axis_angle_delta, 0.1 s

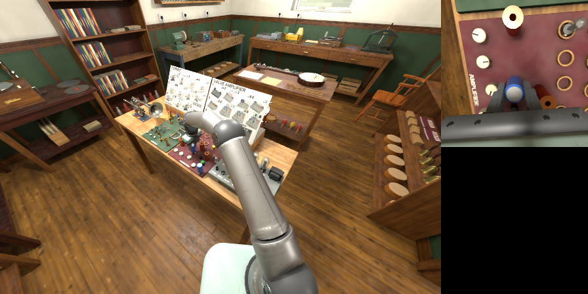R 633 379 66, 8 12 -99, 85 -52 0, 30. Head 5 46. Camera 13 156 718, 70 6 -72, 8 -100 0

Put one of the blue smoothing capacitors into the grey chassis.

position: -0.1 0.0 0.2; gripper: 2.2
head: -0.1 0.0
